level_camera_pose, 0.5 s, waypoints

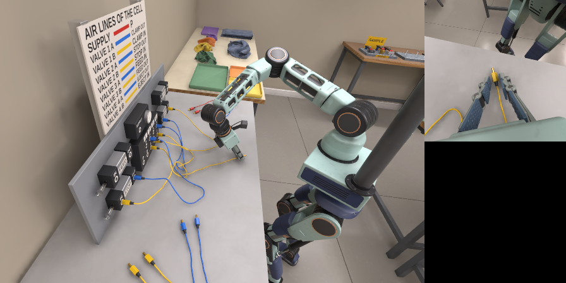R 175 667 756, 48 85 23, 43 0 -90, 25. Base. Camera 692, 5 62 78, 100 -8 0
R544667439548585523543500410025 B500500500

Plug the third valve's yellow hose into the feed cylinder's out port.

R544667439548585523542501409014
